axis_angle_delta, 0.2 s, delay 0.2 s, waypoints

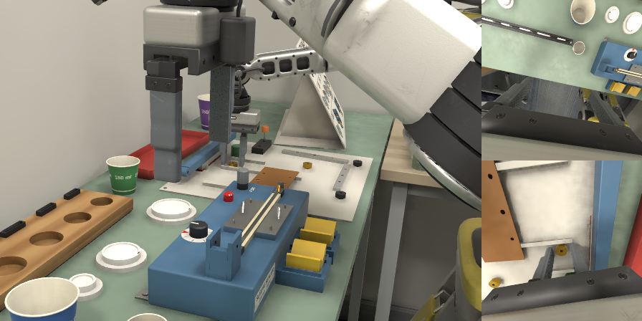R 509 -340 844, 0 0 -100, 99 12 0, 31. L 302 394 1112, 0 0 -100, 0 -100 0, 110. Base. Camera 122 837 1261, 28 -90 -32, -95 -31 4

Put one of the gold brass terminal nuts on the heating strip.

right position: 0.0 0.0 -0.3; rotation: -0.25 0.93 -0.27 0.2; gripper: 0.0
left position: 0.0 -0.1 0.0
base: 0.0 0.0 0.0
